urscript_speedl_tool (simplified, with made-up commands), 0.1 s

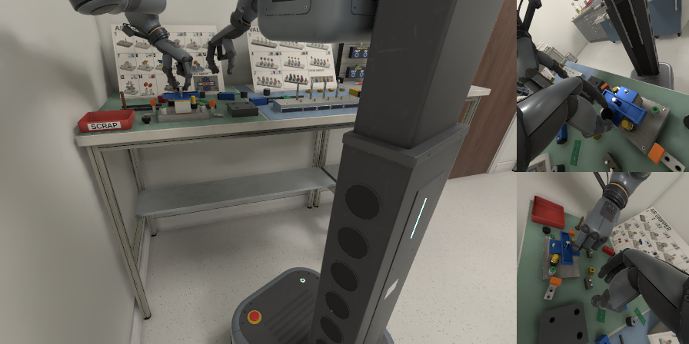R -117 117 916, 0 100 -1, -92 0 39, 36, tips 17 20 124, 26 73 125, 6 73 125, -13 40 66. L -248 160 872, 0 100 0, -99 0 16, 11, tips 17 -28 124, 25 -67 124, 6 -45 64, -13 -42 56. Base. Camera 1104, 0 48 88, 100 -1 0

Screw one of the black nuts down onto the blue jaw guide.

right: speedl(in_tool([0.000, 0.000, 0.000, 0.00, 0.00, 0.00]), a=5)
right: rq_move(158)
right: set_thumb([0.000, 0.000, 0.000])
right: set_index([0.000, 0.000, 0.000])
right: set_middle([0.000, 0.000, 0.000])
right: set_ring([0.000, 0.000, 0.000])
left: speedl(in_tool([0.003, 0.006, 0.001, -0.04, 0.00, -2.11]), a=5)
left: rq_move(224)
left: set_thumb([0.000, 0.000, 0.000])
left: set_index([0.000, 0.000, 0.000])
left: set_middle([0.000, 0.000, 0.000])
left: set_ring([0.000, 0.000, 0.000])
set_base([0.000, 0.000, 0.00])
